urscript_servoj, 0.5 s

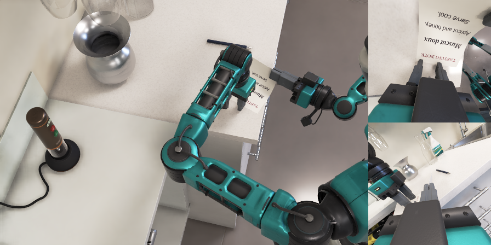R joints 78 32 -122 120 143 74 -42, 477 -26 962, 91 42 -2, 39 -85 -36, 2. L joints 82 28 -86 90 83 -90 -4, 483 104 923, 0 0 -100, -91 -42 0, 35. Torso joints 200. Camera -94 521 2168, 42 -19 -89, -51 -86 -6
servoj([1.3688, 0.5616, -2.1299, 2.0987, 2.4929, 1.2997, -0.7275]) # right
rq_move(251) # right
servoj([1.4370, 0.4944, -1.5038, 1.5688, 1.4528, -1.5726, -0.0633]) # left
rq_move(161) # left
set_torso([0.200])

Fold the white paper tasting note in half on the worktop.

servoj([1.3729, 0.5191, -2.1115, 2.1126, 2.5477, 1.3348, -1.1002]) # right
rq_move(254) # right
servoj([1.4326, 0.4933, -1.5071, 1.5670, 1.4493, -1.5691, -0.0624]) # left
set_torso([0.201])
